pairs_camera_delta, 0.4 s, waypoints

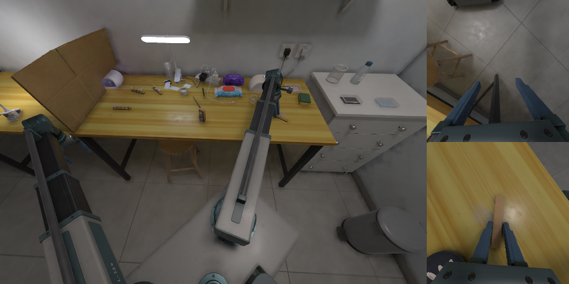R 389 -168 963, 32 75 58, -62 63 -48, 23. L -688 73 809, 0 60 80, -74 54 -40, 80. Camera 1426, 0 -60 -80

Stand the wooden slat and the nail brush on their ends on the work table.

R: position x=+0 y=+0 z=+0 rotation rx=+0.1 ry=+0.1 rz=-0.1 grip=-6 | L: position x=+0 y=+0 z=+0 rotation rx=+0.1 ry=+0.0 rz=+0.0
